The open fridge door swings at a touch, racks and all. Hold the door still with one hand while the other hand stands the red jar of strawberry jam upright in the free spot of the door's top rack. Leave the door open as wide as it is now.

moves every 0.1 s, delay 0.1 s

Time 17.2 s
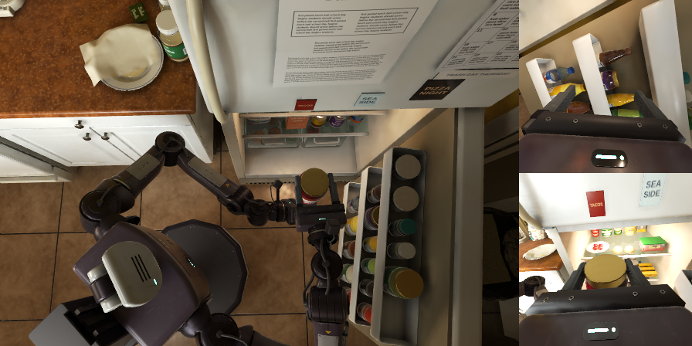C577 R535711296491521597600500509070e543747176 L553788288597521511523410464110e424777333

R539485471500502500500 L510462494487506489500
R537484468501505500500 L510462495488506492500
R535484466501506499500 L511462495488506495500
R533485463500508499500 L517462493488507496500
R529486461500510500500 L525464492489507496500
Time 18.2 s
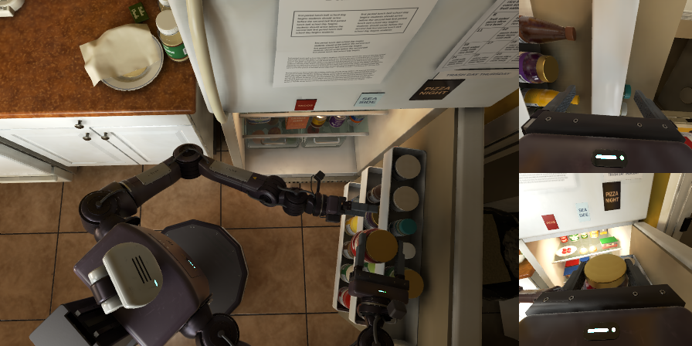C577 R567699259521521595598500478070e523734144 L582754281599500488500400499110e442771322

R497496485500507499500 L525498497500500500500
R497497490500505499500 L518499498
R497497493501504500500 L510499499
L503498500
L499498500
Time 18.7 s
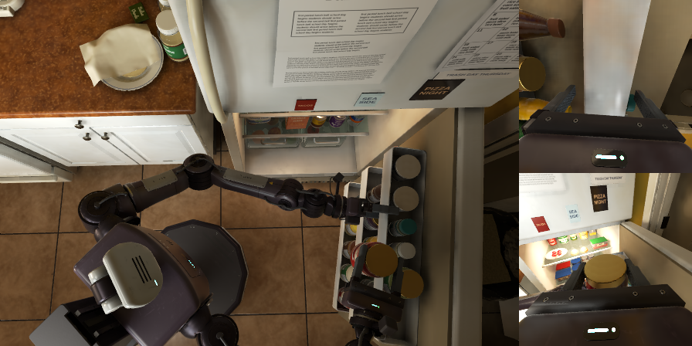C577 R567698252532521592594500467070e513731137 L594754280599500487500400500110e452765312

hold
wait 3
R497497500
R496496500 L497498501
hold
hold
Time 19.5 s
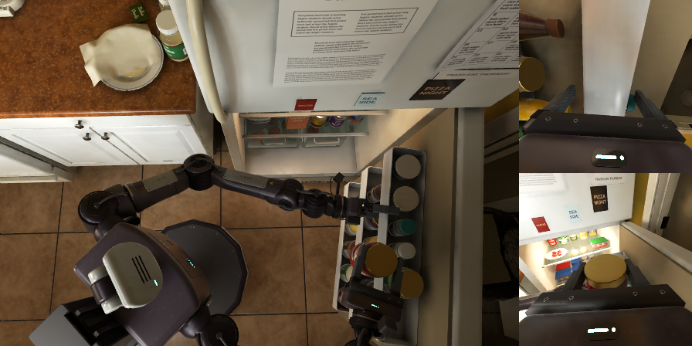C577 R566698252532521592594500467070e513731137 L593753280599500488500400500110e452765312

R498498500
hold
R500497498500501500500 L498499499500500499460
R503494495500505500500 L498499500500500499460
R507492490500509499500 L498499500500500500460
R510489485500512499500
